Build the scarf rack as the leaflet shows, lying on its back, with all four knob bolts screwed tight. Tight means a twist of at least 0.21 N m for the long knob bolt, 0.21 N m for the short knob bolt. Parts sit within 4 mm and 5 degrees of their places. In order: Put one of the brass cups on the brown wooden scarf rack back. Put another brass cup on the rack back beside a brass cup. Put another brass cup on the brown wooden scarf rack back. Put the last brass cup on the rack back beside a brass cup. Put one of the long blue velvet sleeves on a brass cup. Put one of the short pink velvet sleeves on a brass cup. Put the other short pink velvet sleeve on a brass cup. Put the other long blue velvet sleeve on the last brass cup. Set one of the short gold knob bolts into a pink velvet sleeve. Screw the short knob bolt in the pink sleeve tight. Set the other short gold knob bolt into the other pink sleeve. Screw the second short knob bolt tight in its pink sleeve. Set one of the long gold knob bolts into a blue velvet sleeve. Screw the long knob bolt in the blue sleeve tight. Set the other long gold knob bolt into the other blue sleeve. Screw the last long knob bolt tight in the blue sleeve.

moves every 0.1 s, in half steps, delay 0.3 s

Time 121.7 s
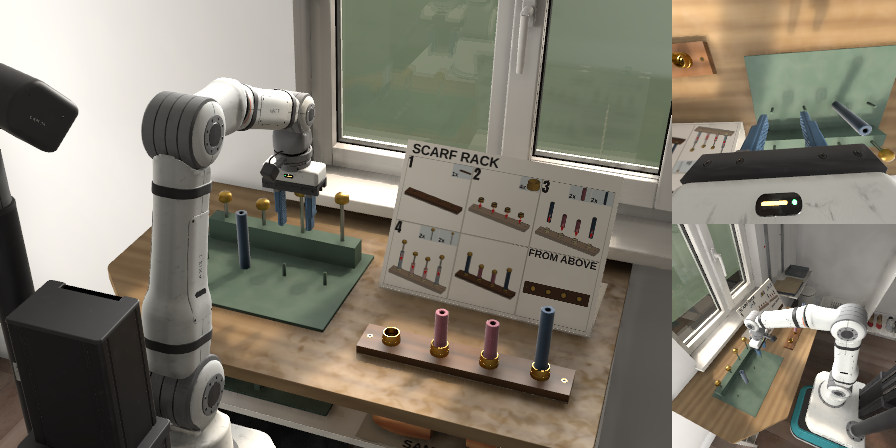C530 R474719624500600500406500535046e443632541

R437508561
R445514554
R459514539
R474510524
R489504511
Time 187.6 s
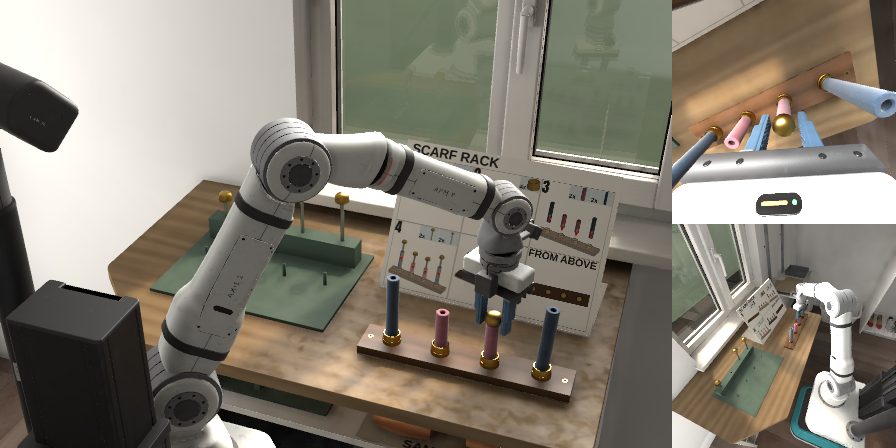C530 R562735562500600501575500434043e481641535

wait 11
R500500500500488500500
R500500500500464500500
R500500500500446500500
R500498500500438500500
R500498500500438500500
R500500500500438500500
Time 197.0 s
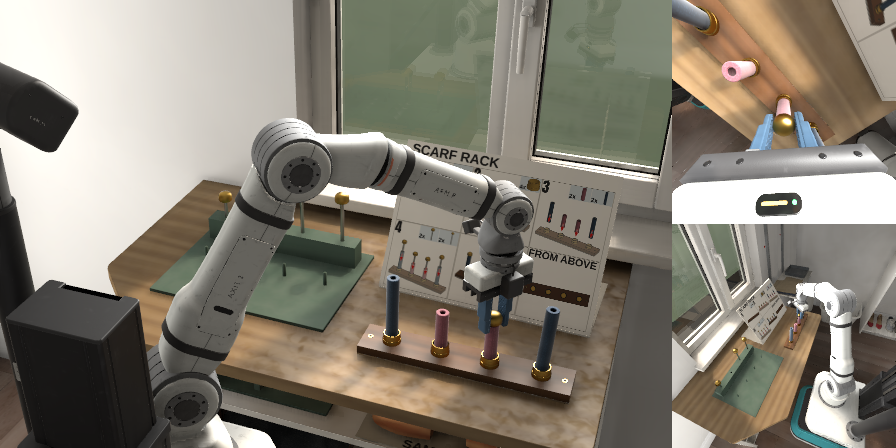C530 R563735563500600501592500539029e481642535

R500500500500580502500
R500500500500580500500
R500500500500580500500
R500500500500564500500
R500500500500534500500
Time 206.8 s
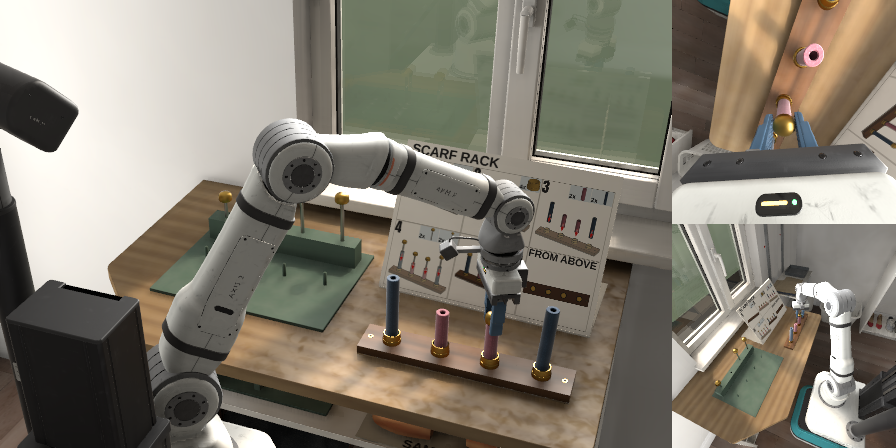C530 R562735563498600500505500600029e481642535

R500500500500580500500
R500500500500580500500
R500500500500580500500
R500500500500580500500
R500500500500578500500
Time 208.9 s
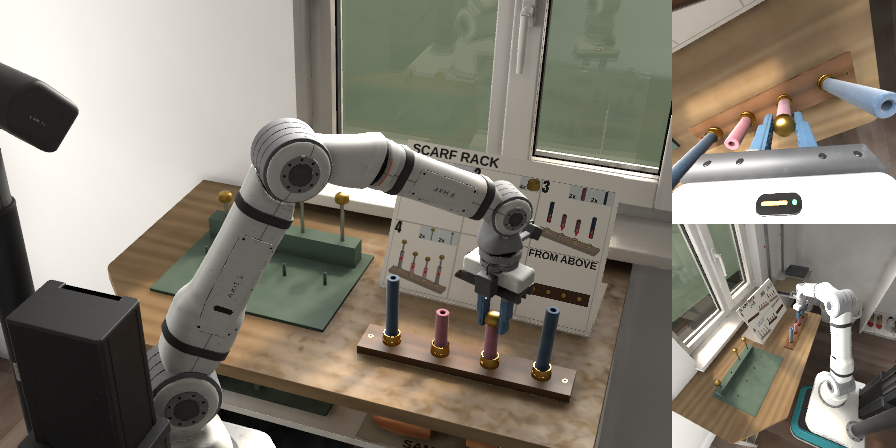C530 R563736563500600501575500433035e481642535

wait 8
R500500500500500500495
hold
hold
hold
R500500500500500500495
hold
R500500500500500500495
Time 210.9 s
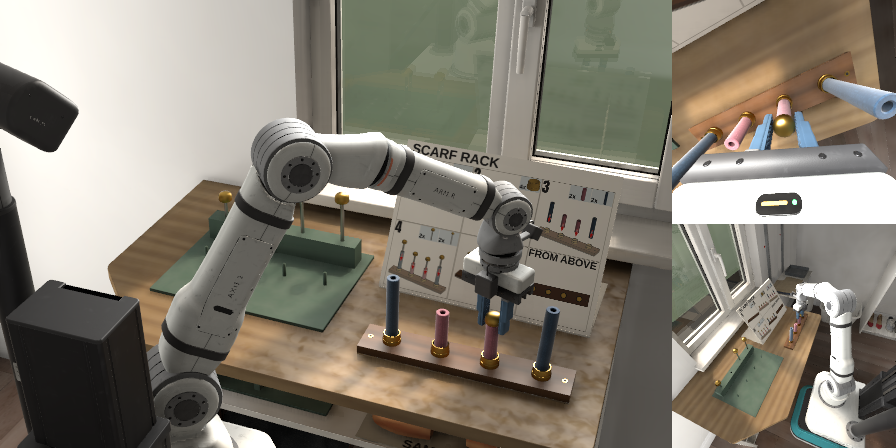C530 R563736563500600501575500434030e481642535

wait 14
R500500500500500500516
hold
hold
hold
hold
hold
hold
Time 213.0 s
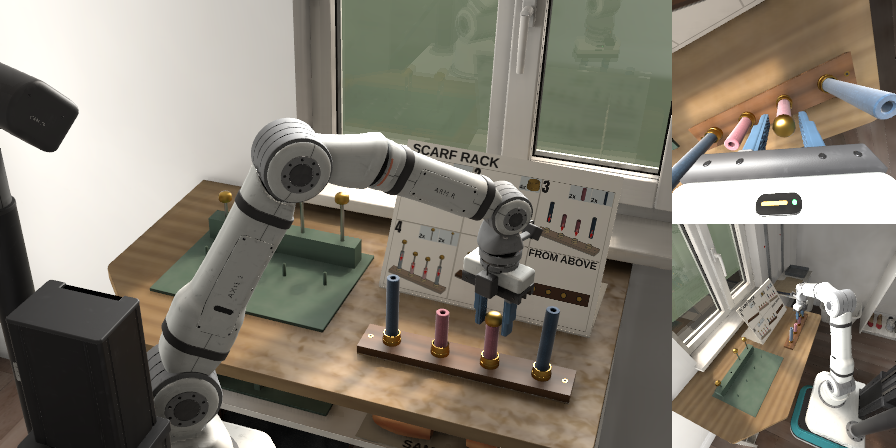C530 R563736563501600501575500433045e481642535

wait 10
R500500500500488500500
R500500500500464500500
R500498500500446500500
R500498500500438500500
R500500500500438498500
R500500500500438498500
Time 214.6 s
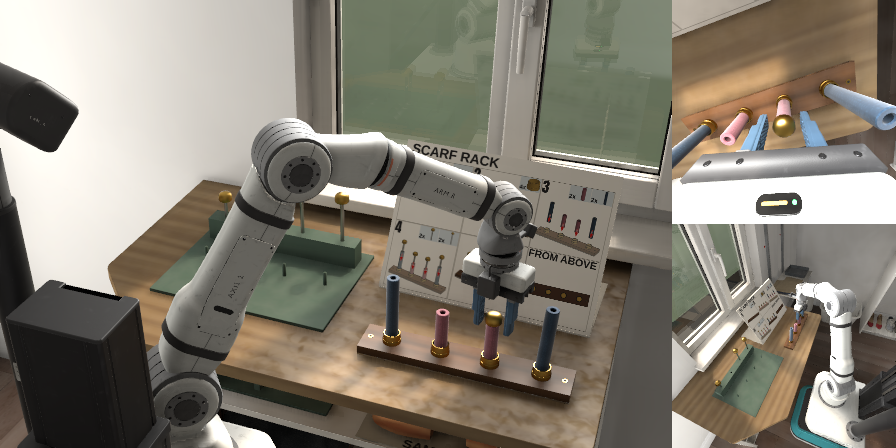C530 R563736563500600501585500448045e481642535

R500500500500438500500
R500500500500438500500
R500500498500438500500
R500498498500438500500
R500500500500440500500
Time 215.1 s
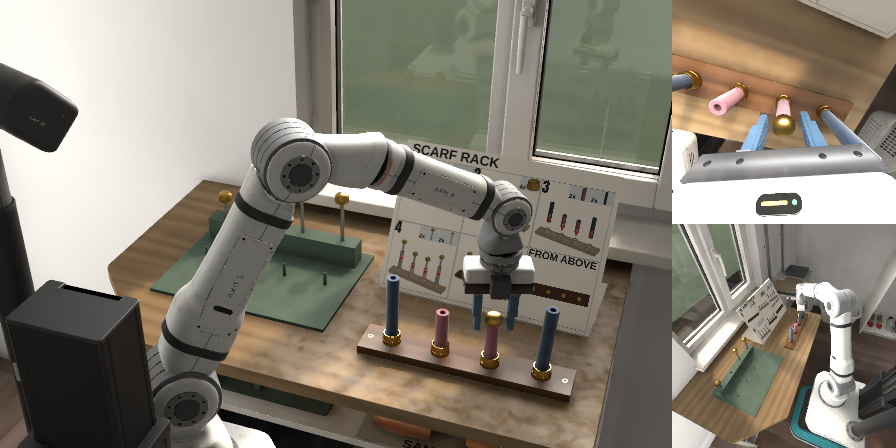C530 R563736563500600501600500503045e481642535

R500500502500440498500
R500500500500438498500
R500500500500438500500
R500500500500438500500
R500500500500438500500
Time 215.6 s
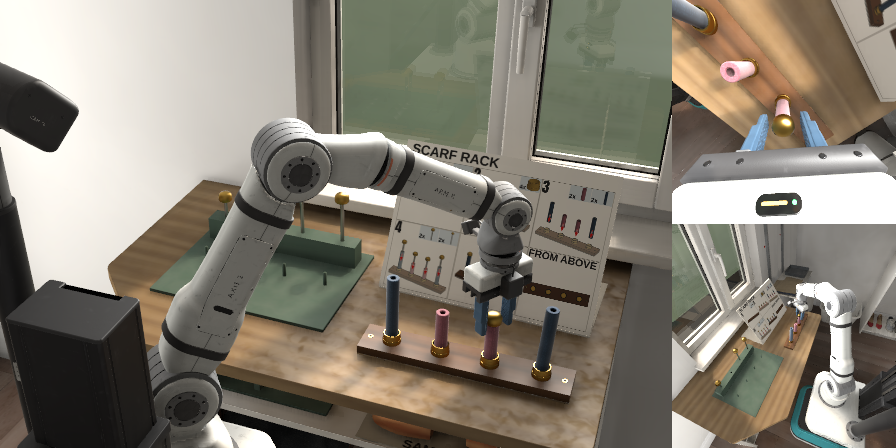C530 R563736563501600502578498562045e481641535

R498498498500438500500
R500500498498438498500
R500500500500438498500
R500500502500438500500
R500500500500440500500
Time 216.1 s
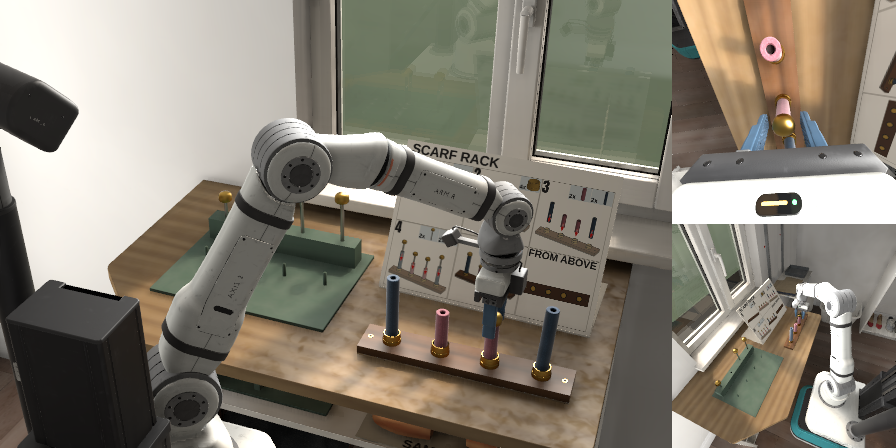C530 R563736563500600501531499595045e481641535

R500500500500440500500
R500498500500438500500
R500500500500438498500
R500500500500438498500
R500498500498438500500
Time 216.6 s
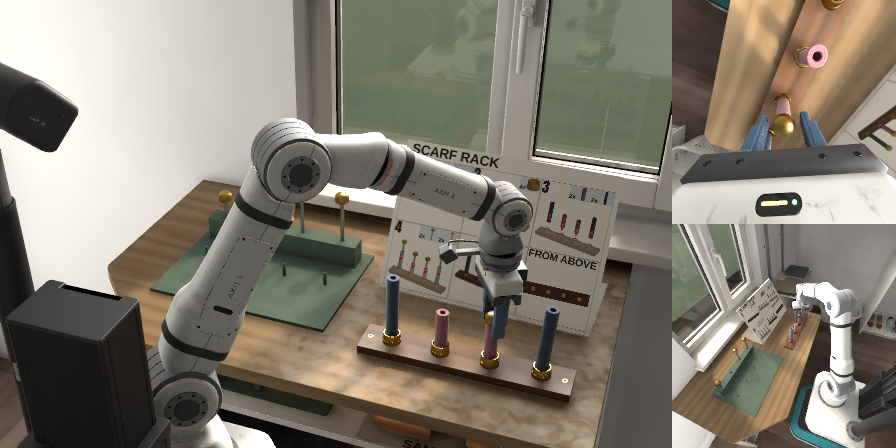C530 R562736563500600502480498598045e481642535

R500500500498438500500
R500500500500450498500
R500498500500474500500
R500500500500494500500
hold
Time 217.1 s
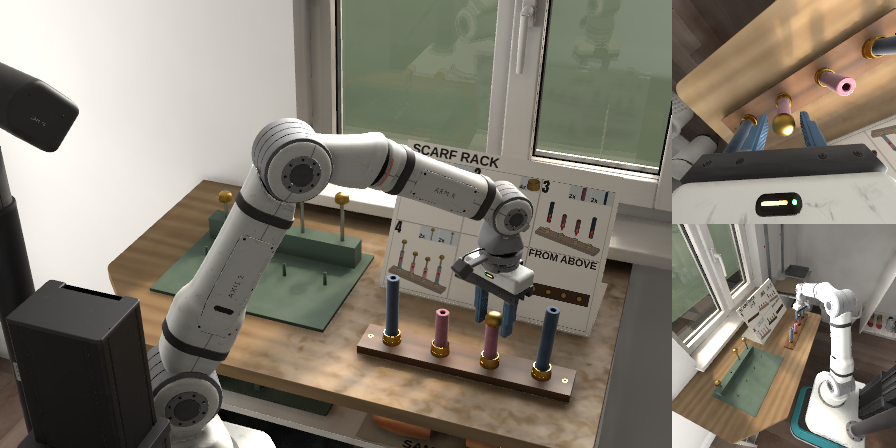C530 R562736563500600501427499569045e481642535

hold
R500498498
hold
hold
R500500500
hold
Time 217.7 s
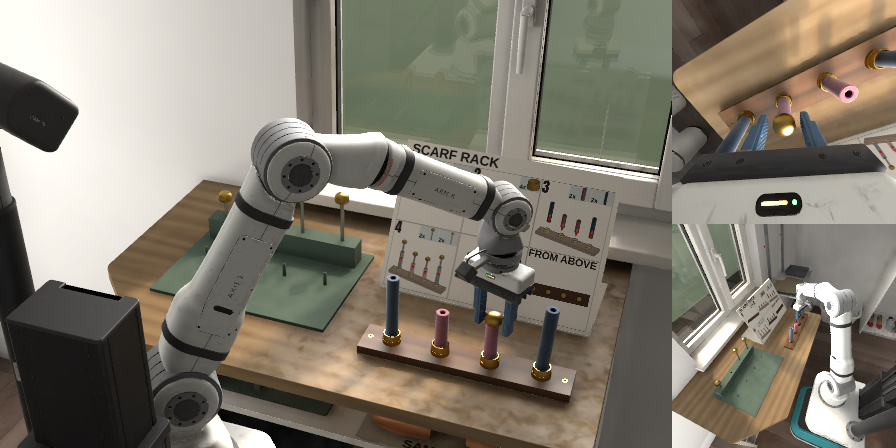C530 R563736563500600501425499567045e481642535

hold
R500500500500500500495
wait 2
R500500500500500500495
hold
R500500500500500500495
hold
R500500500500500500495
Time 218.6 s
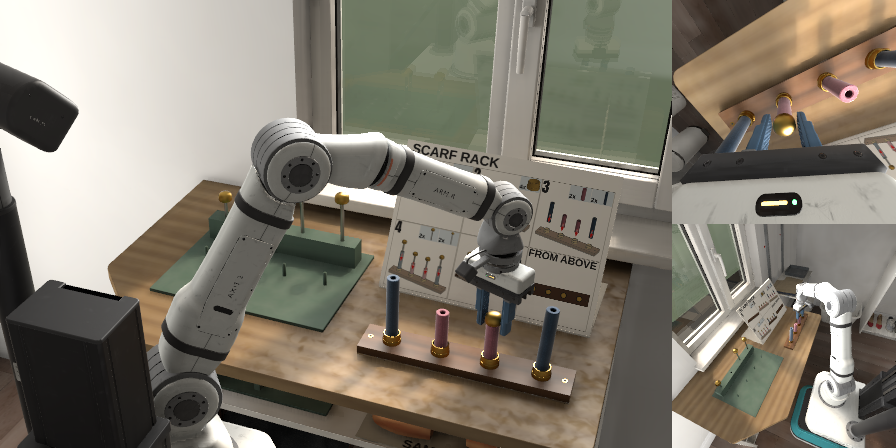C530 R563736563500600501425499567035e481642535

hold
R500500498500500500495
hold
hold
R500500500
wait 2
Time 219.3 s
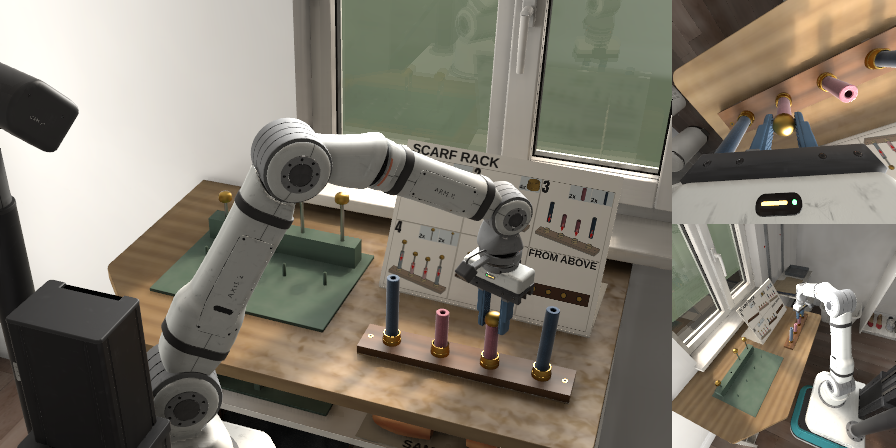C530 R562736563500600501425499567029e481642535

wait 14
R500500500500506500500
R500500500500518500500
R500500500500528500500
R500500500500530500500
R500500500500530500500
R500500500500530502500
R500500500500532502500
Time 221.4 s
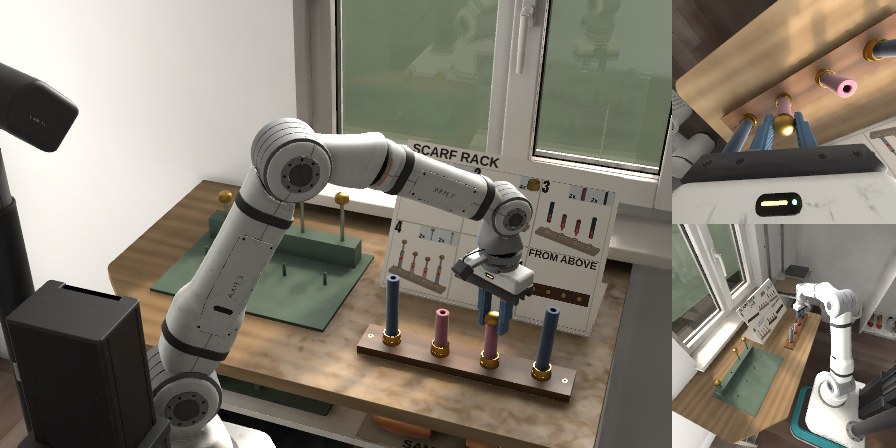C530 R563736563500600501436499577029e481642535

R500500500500532500500
R500500500502530500500
R500500500502530500500
R500500500500532500500
R500500500500532500500
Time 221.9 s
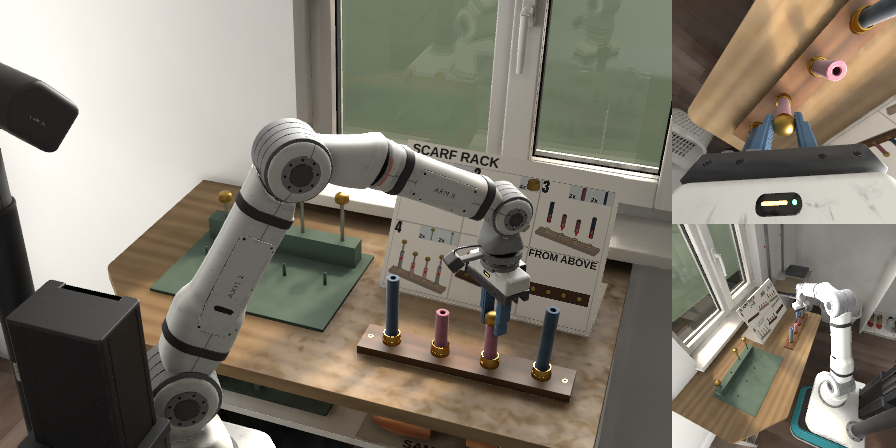C530 R563736563500600501458499591029e481642535

R500500500500530500500
R500500500500530500500
R500500500500530500500
R500500500500530500500
R500500500500532500500
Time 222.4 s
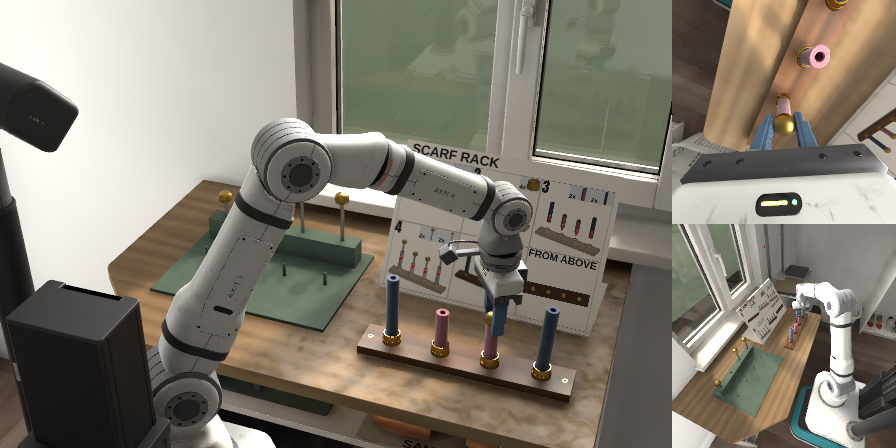C530 R563736563500600501488499599029e481642535

R500500500500532502500
R500500500500524502500
R500498500500512500500
hold
hold
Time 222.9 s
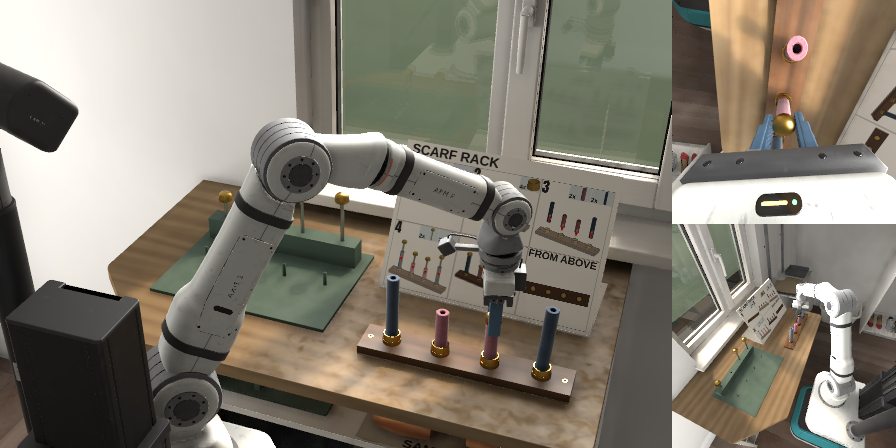C530 R563736563500600501515499599029e481642535

R500498500500504500500
R500500500500528500500
R500500500500556500500
R500500500502572500500
R500500500502574500500
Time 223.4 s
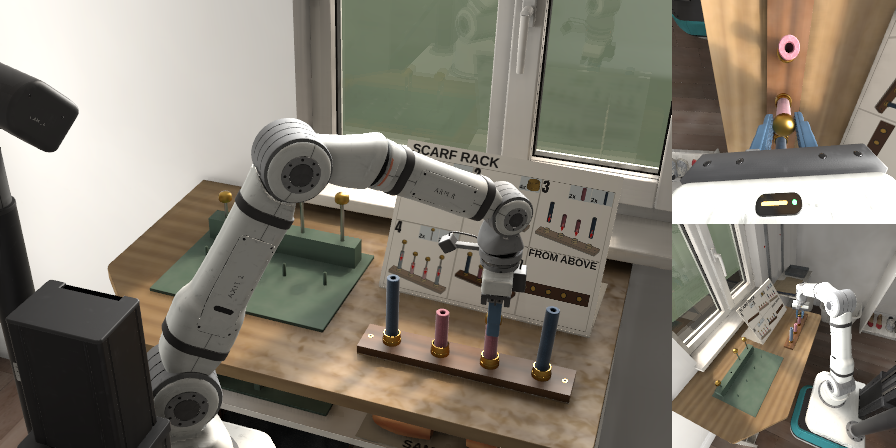C530 R563736563500600501529499596029e481642535

R500500500500574500500
R500500500500574500500
R500500500500574500500
R500500500500574502500
R500500500502574502500
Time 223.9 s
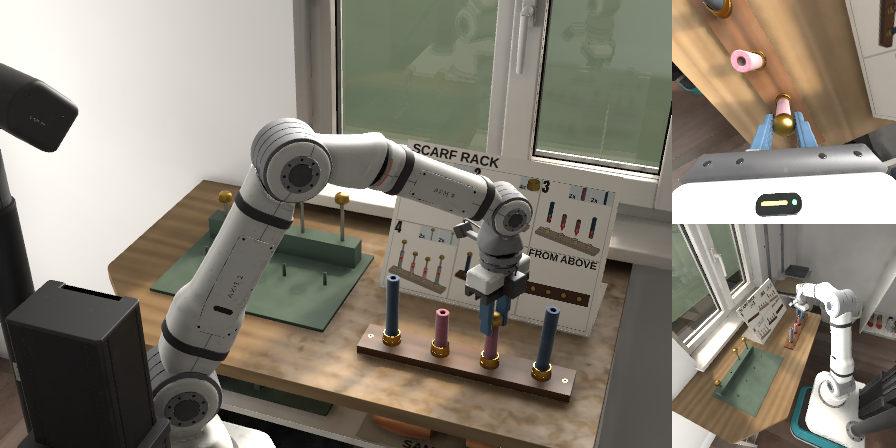C530 R563736562501600501583499556029e481642535

R500500500502576500500
R500500500500576500500
R500500500500574500500
R500500500500574502500
R500500500500574502500
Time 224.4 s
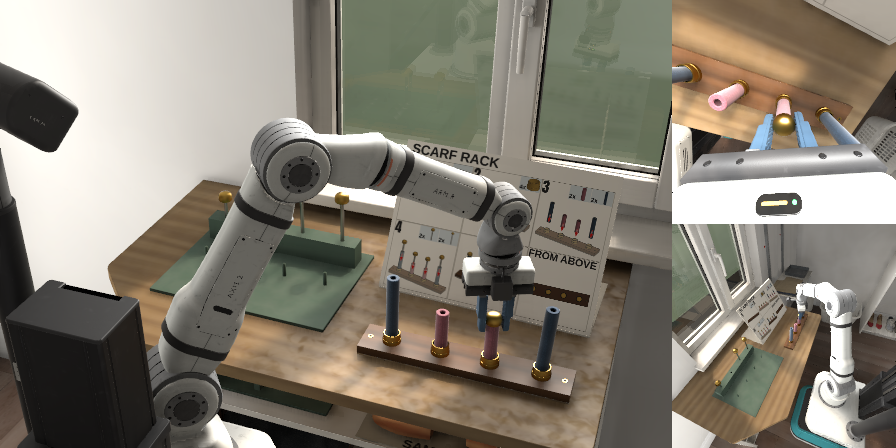C530 R563736562501600501600500497029e481641535

R500500500500570502500
R500498500500546500500
R500498500500518500500
hold
hold
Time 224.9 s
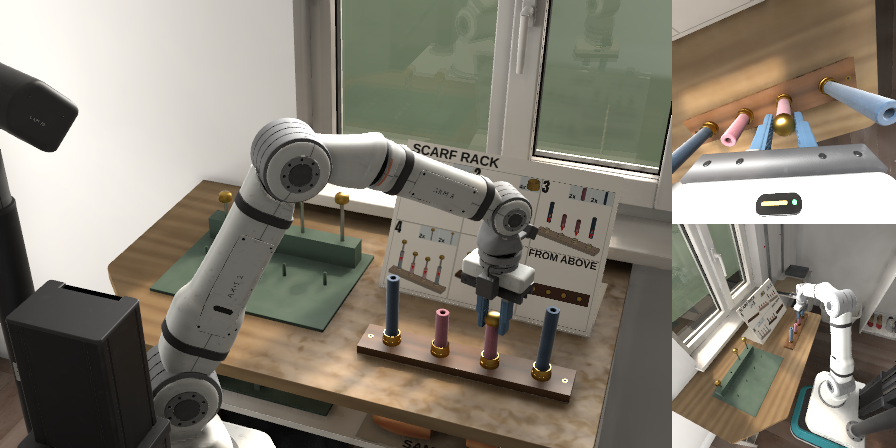C530 R562736562500600501576500435029e481642535

R500500500500500500516
hold
hold
hold
hold
hold
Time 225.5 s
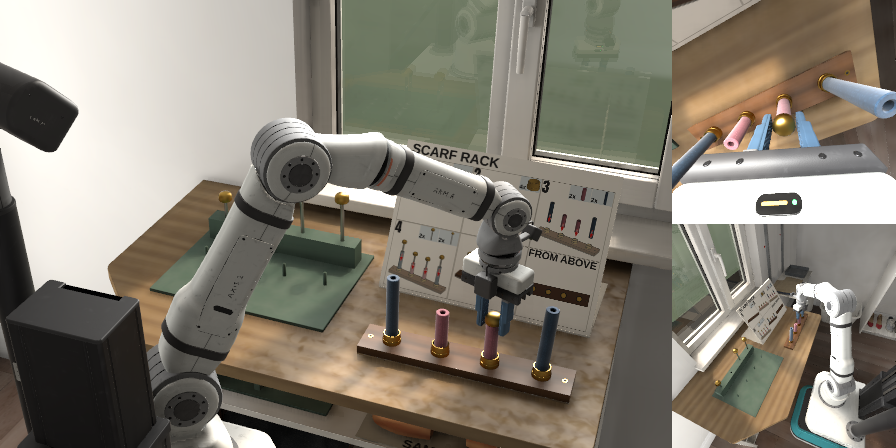C530 R562736562500600501575500433042e481642535

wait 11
R500500500500488500500
R500500500500464500500
R500500500500446500500
R500498500500438500500
R500498500500438498500
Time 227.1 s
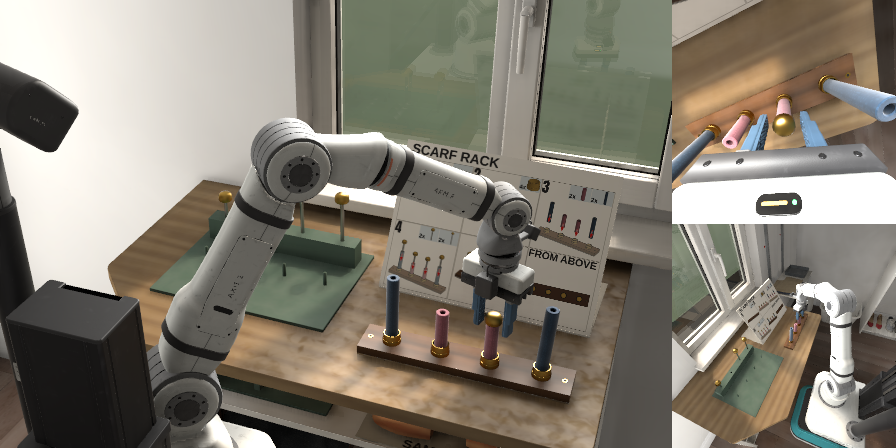C530 R562736562500600501579500439045e481642535

R500500500500438498500
R500500500500438500500
R500500500500438500500
R500500500500438500500
R500500500500438500500
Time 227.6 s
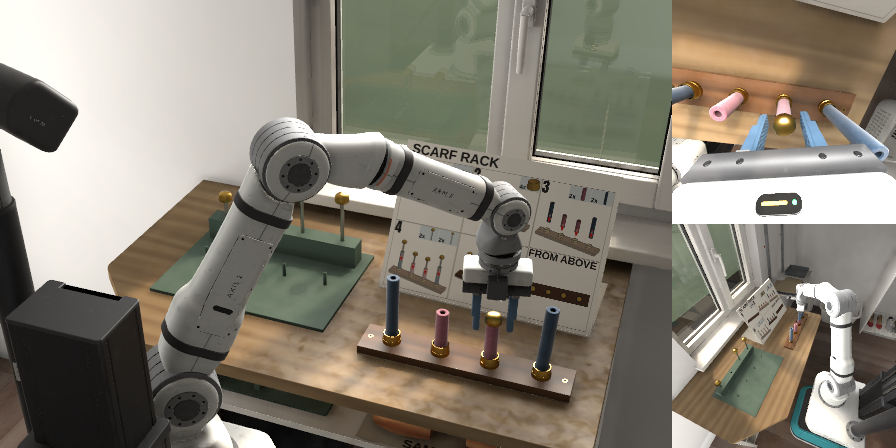C530 R562736563501600501600499498045e481641535

R502500502500440500500
R500500500500440498500
R500498500500438498500
R500498500500438500500
R500500500500438500500
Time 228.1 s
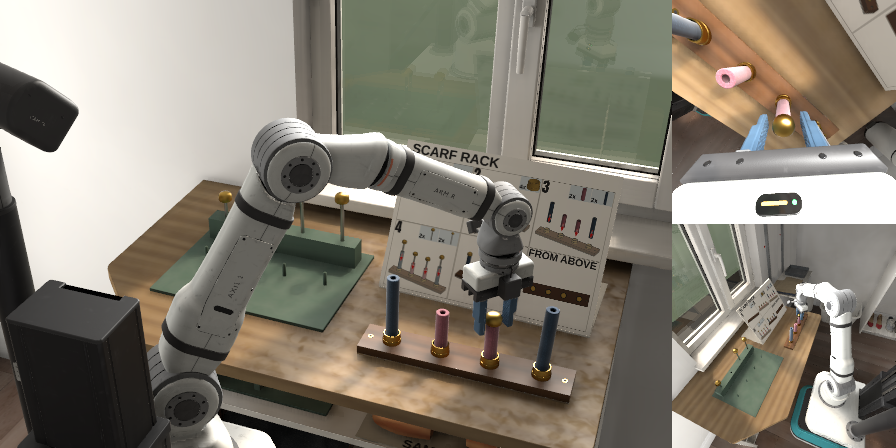C530 R563736563501600501585499552045e481641535

R500502500500438500500
R500500500498438500500
R500500500498438498500
R500498500500438498500
R500498500500438500500
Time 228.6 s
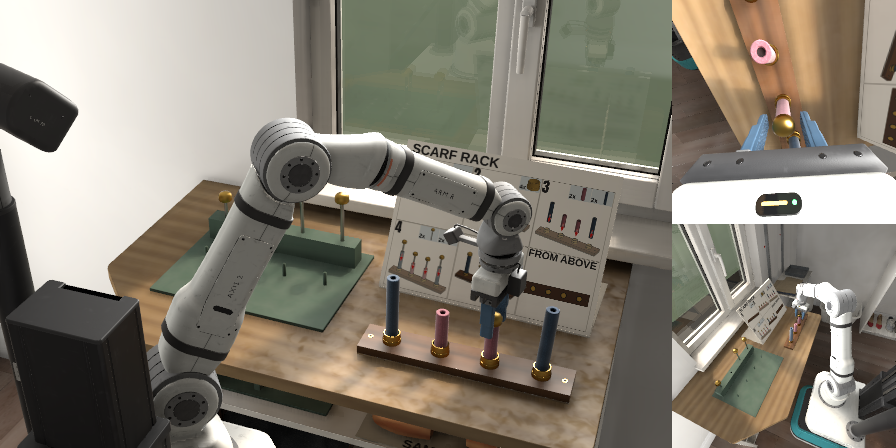C530 R563736563500600502547498588045e481641535

R502500500500440500500
R500500500500440500500
R498500498500438500500
R500500498500438500500
R500500500500438500500
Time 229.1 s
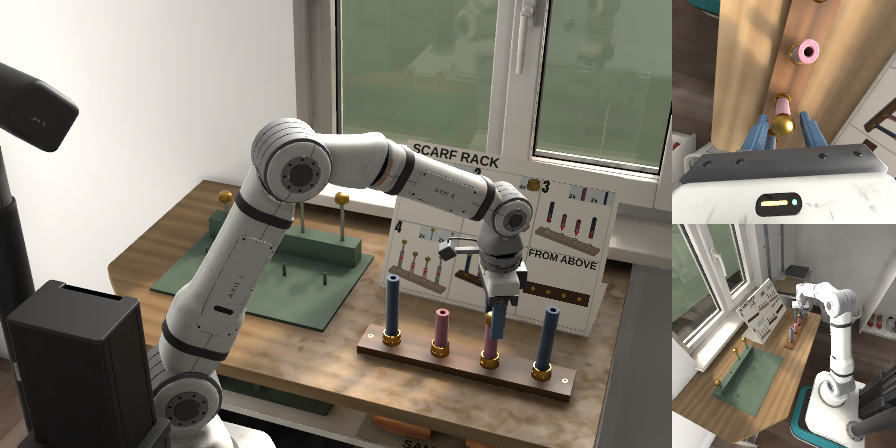C530 R563736563500600501486499599045e481642535

R500500500500438498500
R500500500500438498500
R500498500500450500500
R500500500500474500500
hold
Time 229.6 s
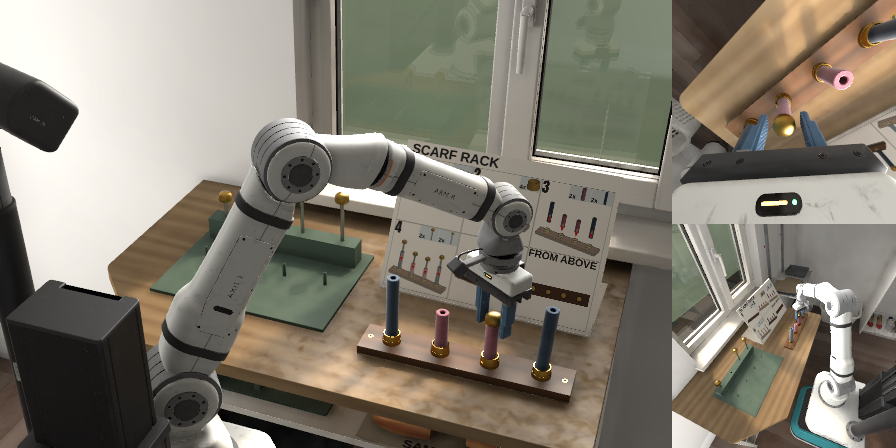C530 R562736563500600502433499574045e481642535

hold
R498498500
hold
hold
hold
R500500500500500500495
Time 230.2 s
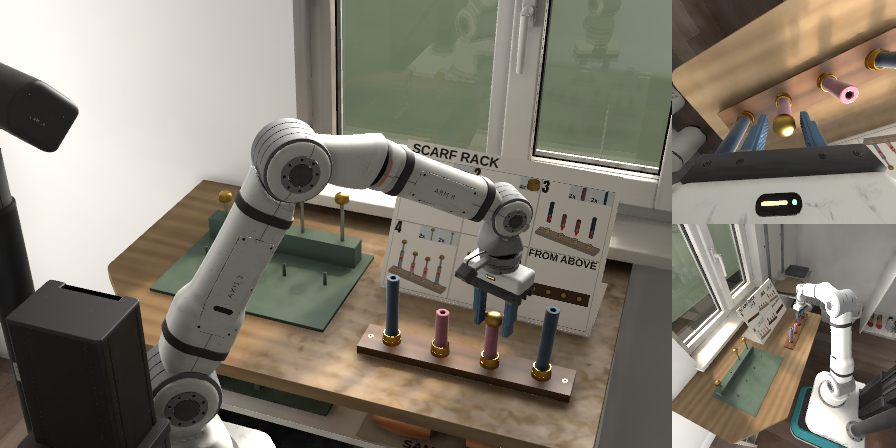C530 R562736563500600502425499566045e481641535

hold
hold
R500500500500500500495
hold
R500500500500500500495
hold
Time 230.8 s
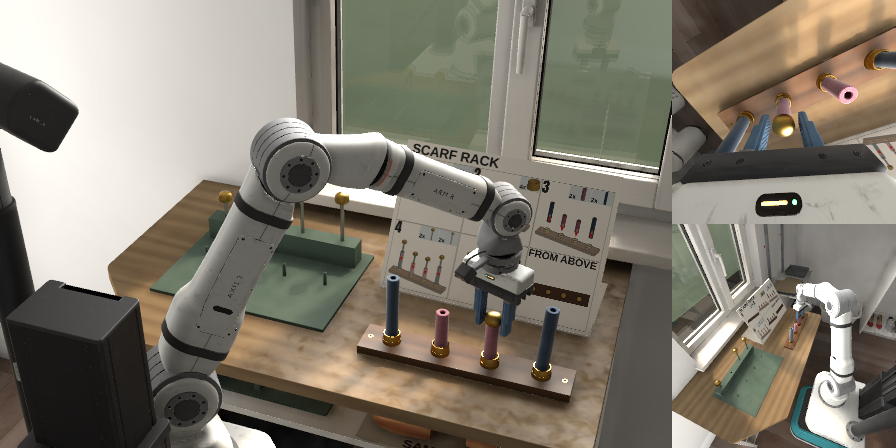C530 R562736563500600502425499566035e481641535

R500500500500500500495
hold
R500500500500500500495
hold
hold
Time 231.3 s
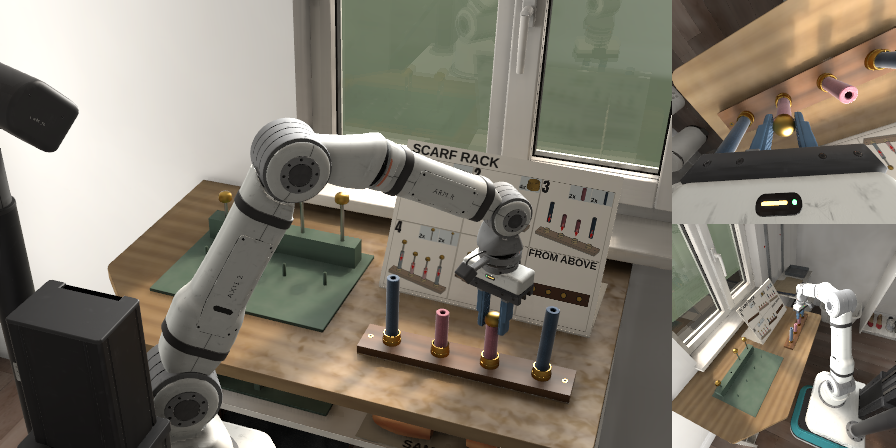C530 R562736563500600502425499566029e481641535

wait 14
R500500500500516500500
R500500500500546500500
R500500500500570502500
R500500500500578502500
R500500500500580502500
R500500500500580500500
R500500500500580500500
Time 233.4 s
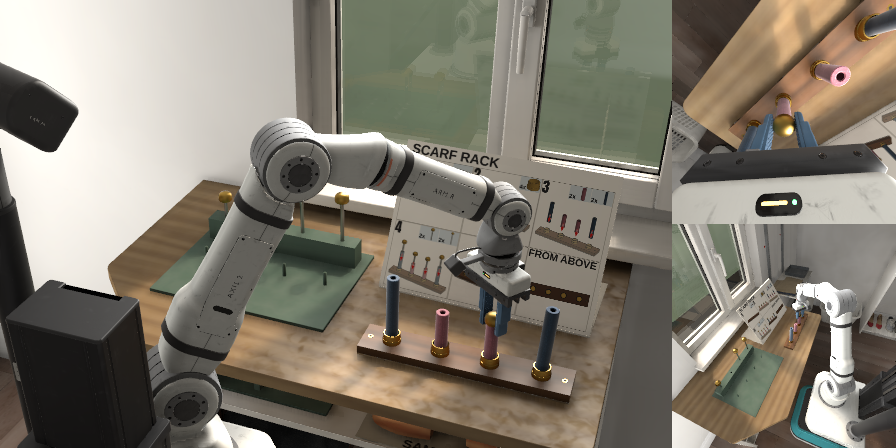C530 R562736563500600501461499592029e481641535

R500500500502580500500
R500500500502580502500
R500500500502580502500
R500500500500580500500
R500500500500580500500
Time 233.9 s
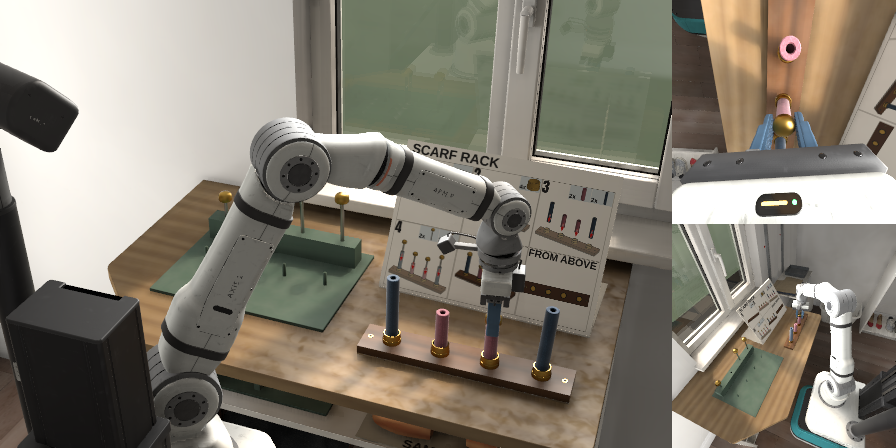C530 R562736563501600501527499596029e480641535

R500500500500580500500
R500500500500580502500
R500500500500580502500
R500500500500580500500
R500500500500580500500
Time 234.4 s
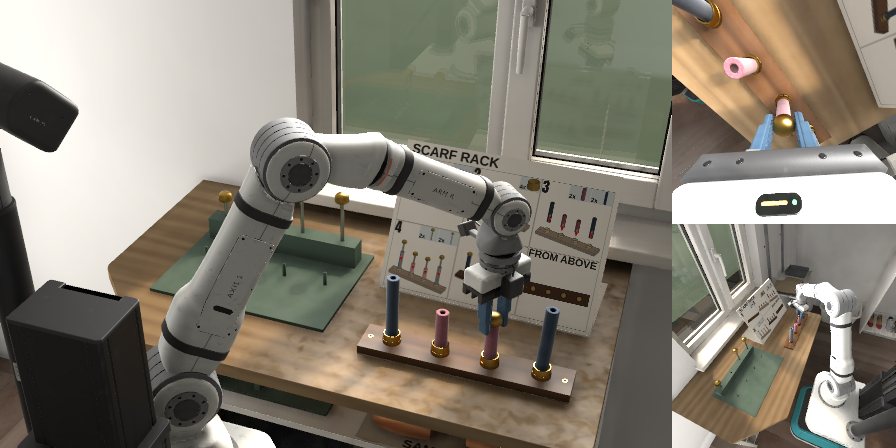C530 R563736563501600501589499545029e481642535

R500500500500580500500
R500500500502580500500
R500500500502580500500
R500500500500580502500
R500500500500566502500
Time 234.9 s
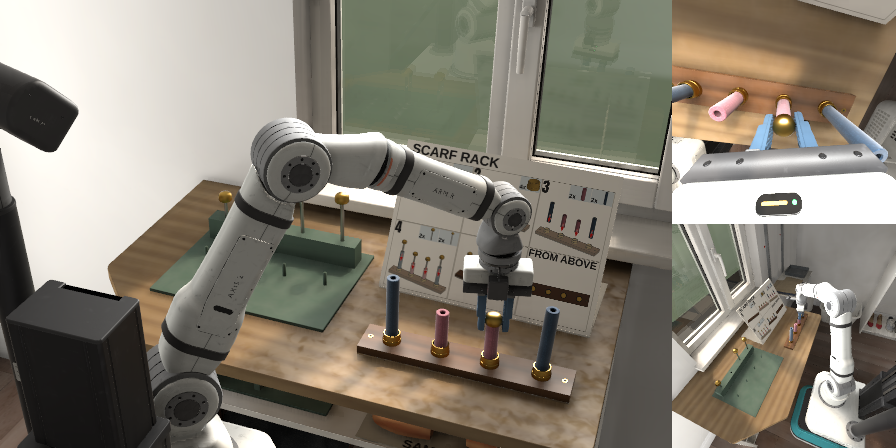C530 R563736563501600501596499473030e481642535

R500500500500536500500
hold
hold
R500500500500500500516
hold
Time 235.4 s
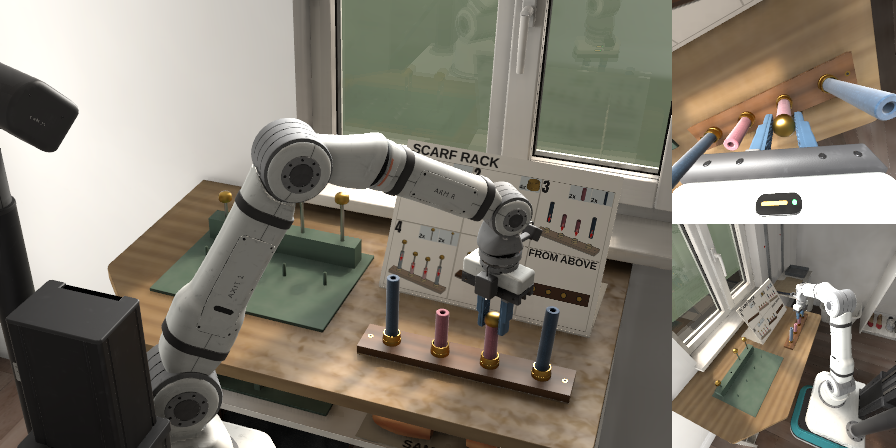C530 R562736563500600501575500433030e481642535

hold
hold
hold
hold
hold
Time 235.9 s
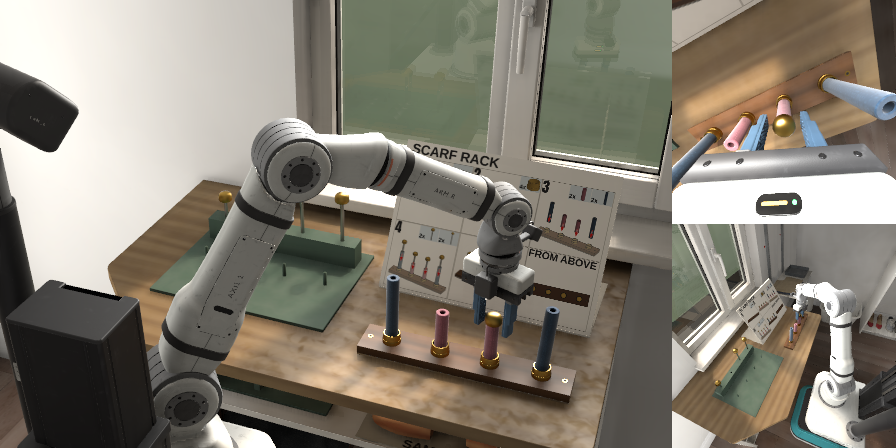C530 R562736563500600501575500433045e481642535

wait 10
R500500500500488500500
R500500500500464500500
R500500500500446500500
R500498500500438500500
R500498500500438498500
R500500500500438498500
R500500500500438500500
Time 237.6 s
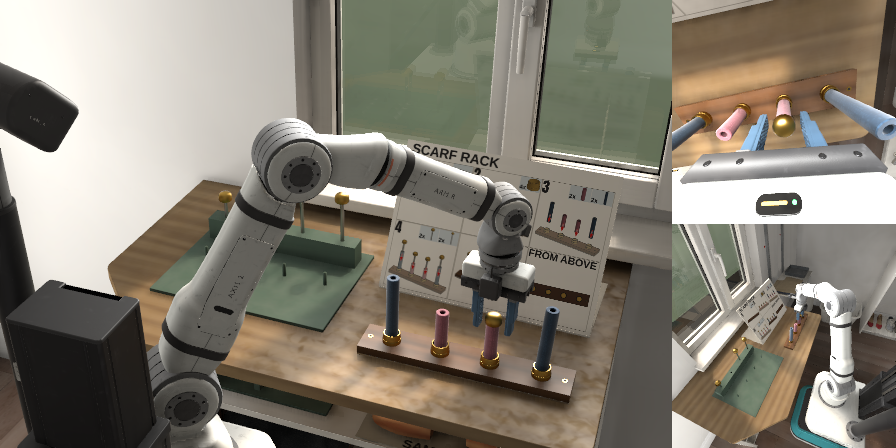C530 R563736563500600501593500463045e481642535

R500500500500438500500
R500500498500438500500
R500500498500438500500
R500500500500440500500
R500500500500440498500
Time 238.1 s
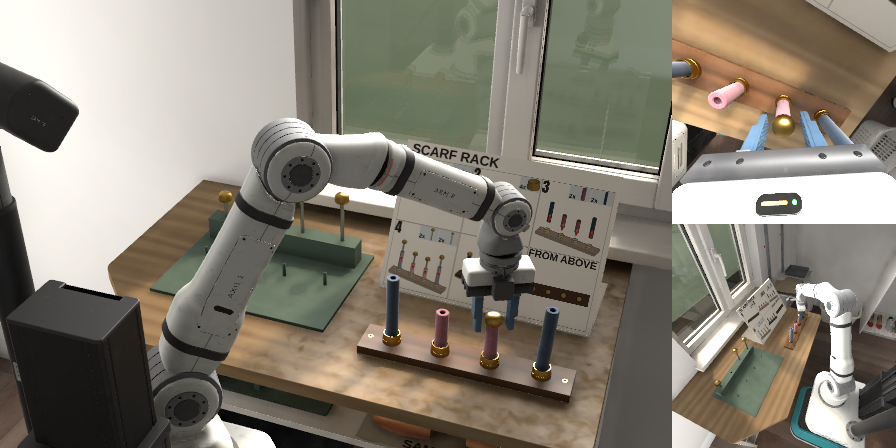C530 R563736563501600501598499521045e481642535

R498500500500438498500
R500500500500438500500
R500500500500438500500
R500500500498438500500
R500498500498438500500
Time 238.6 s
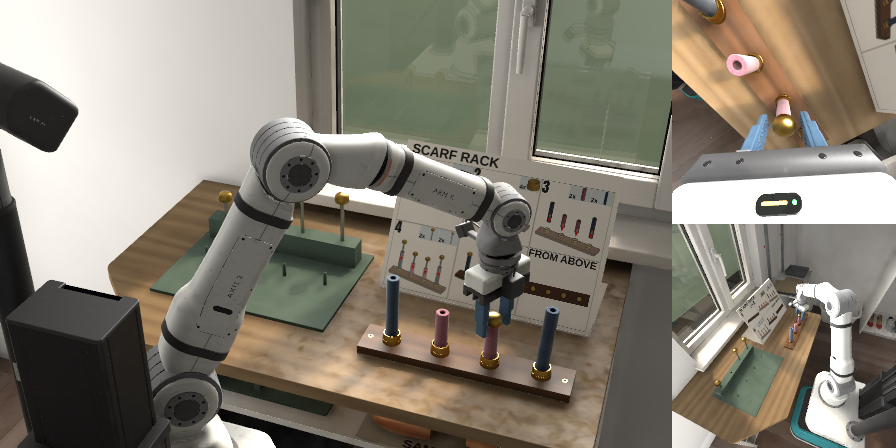C530 R563736563500600502571498571045e481641535

R500500502500438500500
R500500500500438498500
R500498500500438498500
R500498500500440500500
R500500500500440500500
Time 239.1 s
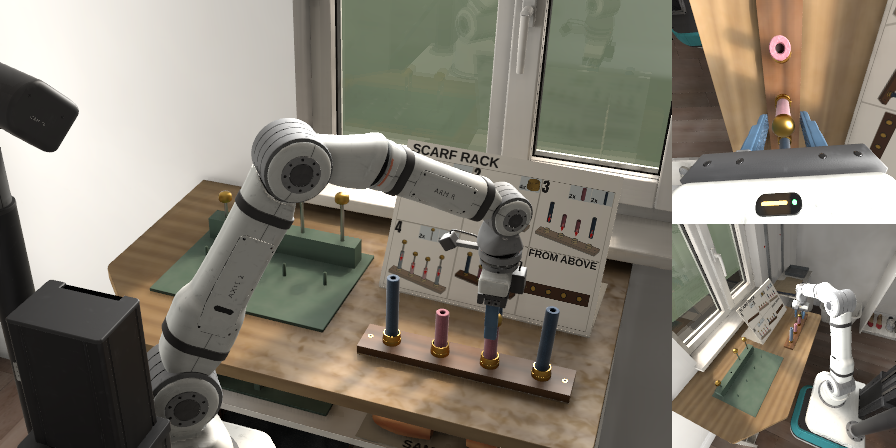C530 R563736563500600501520499598045e481642535

R500500498500438500500
R498500498500438500500
R500500500500438500500
R500500500500438498500
R500500500500438498500
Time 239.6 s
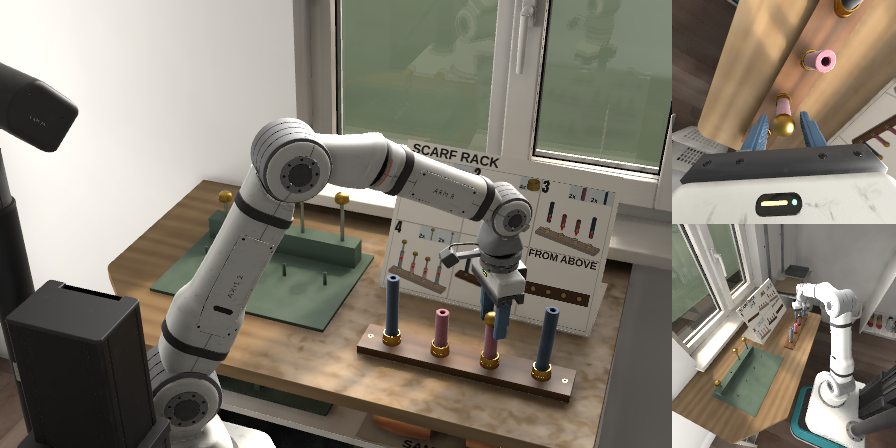C530 R562736563500600501463499593045e481642535

R500500500500450500500
R500500500500474500500
R500500500
hold
hold
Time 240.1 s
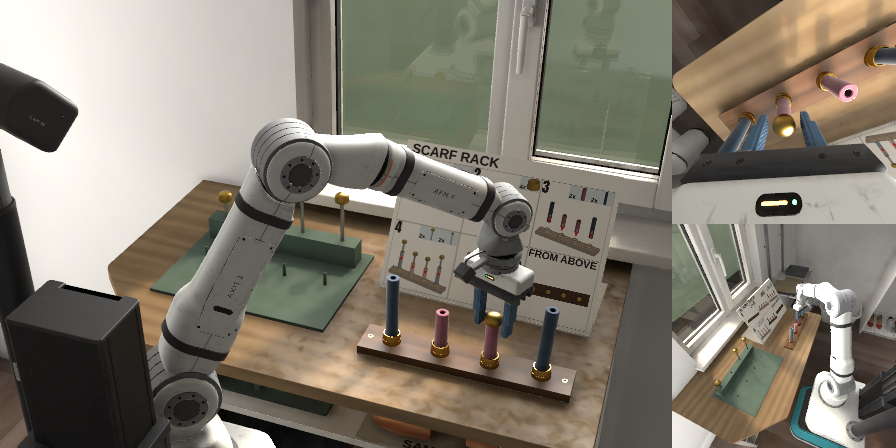C530 R562736563500600502425499566045e481642535

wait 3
R500500500500500500495
hold
hold
R500500500500500500495
hold
R500498500500500500495
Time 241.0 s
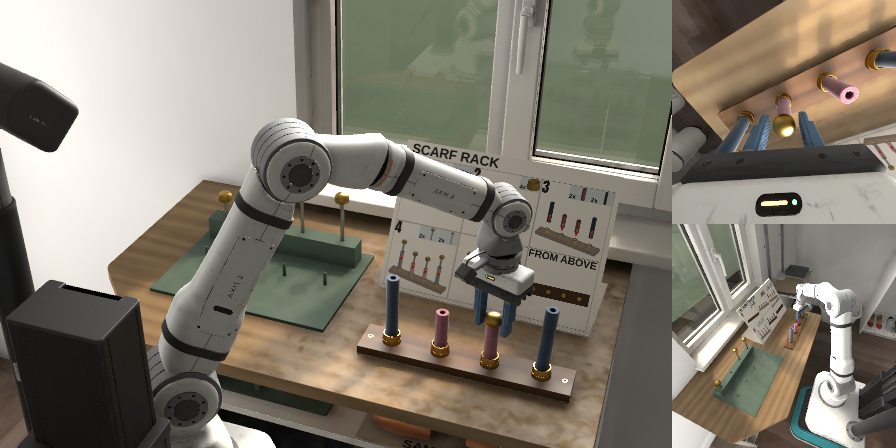C530 R562736563500600502425499566040e481642535

hold
R500500500500500500495
hold
hold
hold
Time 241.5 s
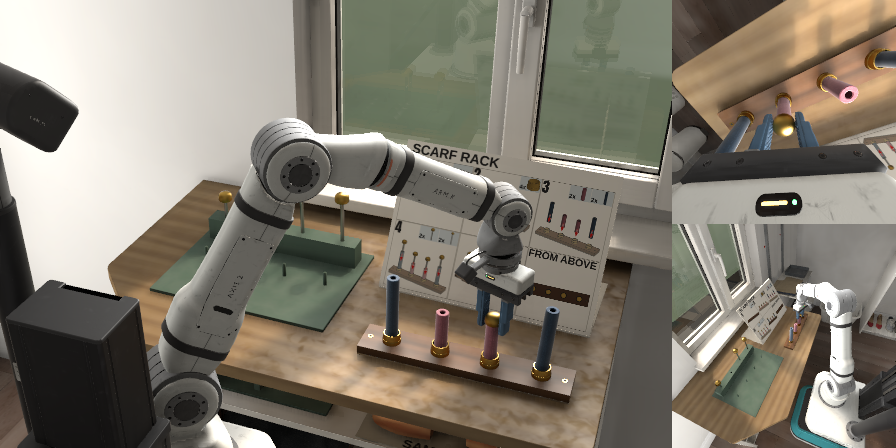C530 R562736563500600502425499566030e481641535

R500500500500500500495
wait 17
R500500500500516500500
R500500500500546502500
R500500500500570502500
R500500500500580502500
R500500500500582500500
R500500500500582500500
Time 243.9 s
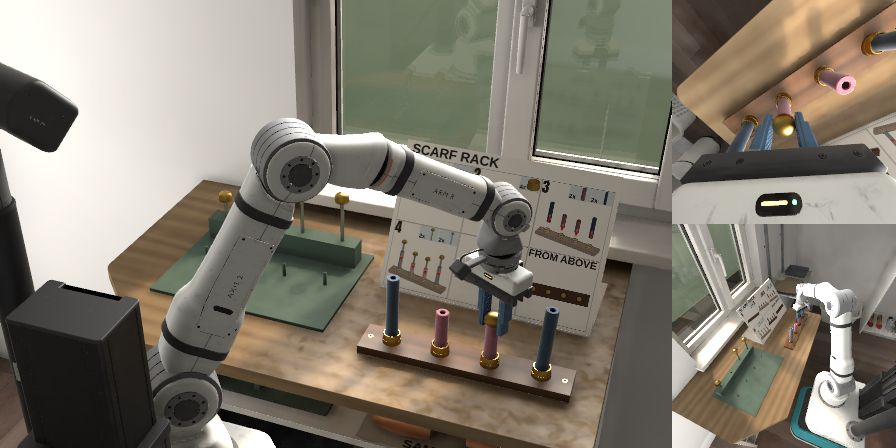C530 R562736563500600501448499585030e481642535

R500500500500472500500
hold
R500500500
hold
hold
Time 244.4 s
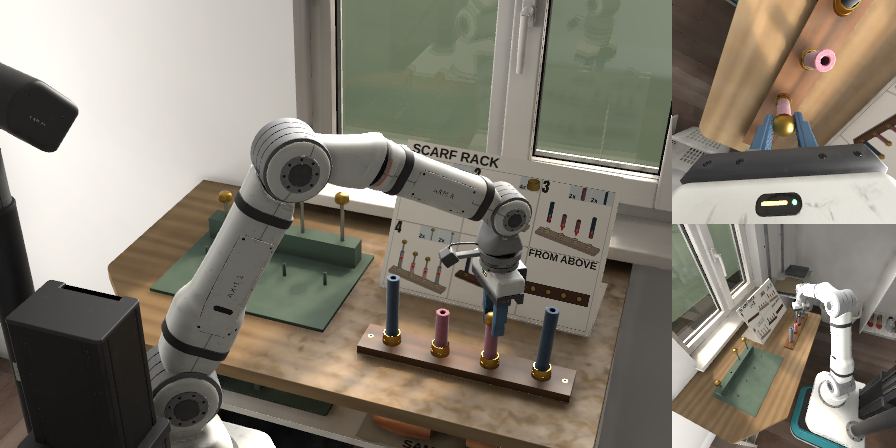C530 R562736563500600501464499593029e481642535

R500500500500500500516
hold
hold
hold
hold
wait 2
